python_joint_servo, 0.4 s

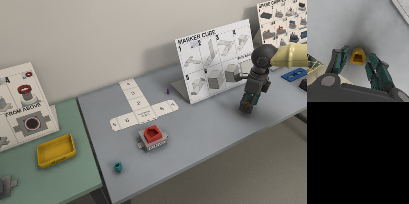R joints 109 32 64 91 106 75 6, 816 -120 38, 0 0 -100, 73 -69 0, 58. Torso joints 555. Camera 200 309 656, 75 -3 -66, -9 -99 -6
arm.servo_j([1.904, 0.560, 1.113, 1.589, 1.858, 1.301, 0.112])
arm.gripper.move(0.058)
torso.move(0.555)

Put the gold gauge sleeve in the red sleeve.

arm.servo_j([1.905, 0.560, 1.113, 1.589, 1.860, 1.303, 0.112])
arm.gripper.move(0.015)
